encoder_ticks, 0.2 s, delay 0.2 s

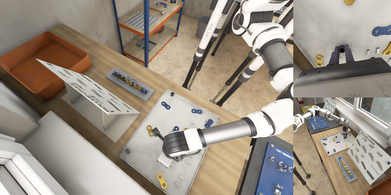R joints -42 91 107 87 89 72 45, 800 -3 821, 0 0 -100, -100 0 0, 18. Torso joints 678. Base. Camera 928 -23 1473, -42 -30 -86, -58 81 0
1572,3078,3270,3038,3055,2871,2559,18,678,0,0,2048

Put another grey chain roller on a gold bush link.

1561,3118,3240,3074,3025,2901,2542,0,678,0,0,2048
